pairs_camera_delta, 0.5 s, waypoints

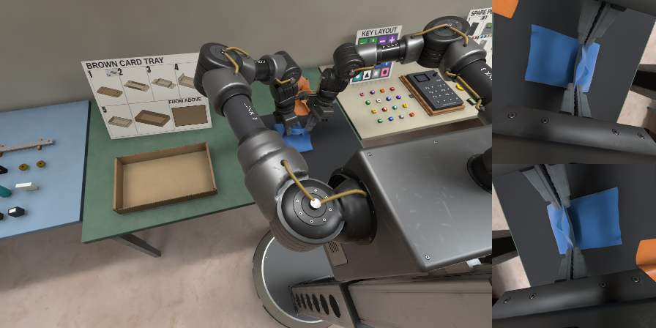R 255 -148 935, -21 65 73, -27 -76 60, 2. L 166 -129 920, 21 56 80, 26 76 -60, 3. Base. Camera 1606, 4 -48 -88

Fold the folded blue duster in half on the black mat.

R: position x=-14 y=-27 z=+62 rotation rx=-6.6 ry=+2.1 rz=-0.5 grip=-1 | L: position x=-15 y=-25 z=+62 rotation rx=-7.2 ry=+1.7 rz=-0.6 grip=-2 | base forward=+0 left=+0 turn_left=+0.0
